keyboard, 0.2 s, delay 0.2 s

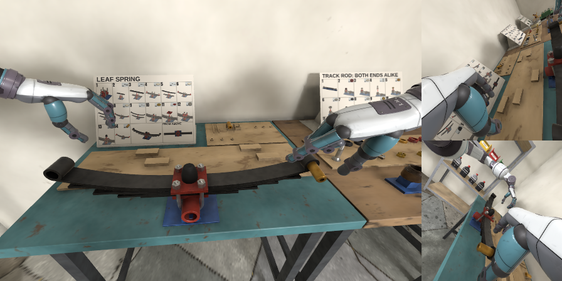R 236 221 276, -24 94 24, -97 -26 4, 71, tips 21 -5 153, 22 120 155, 9 54 93. L -335 216 424, 19 97 18, -69 26 -68, 57, tips 21 -19 153, 30 -97 155, 6 -96 155. Base. Head -4 31. Camera 385, 0 52 86, 100 0 0

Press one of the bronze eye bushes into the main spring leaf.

R> w2 k2 e7 x1 L> x1
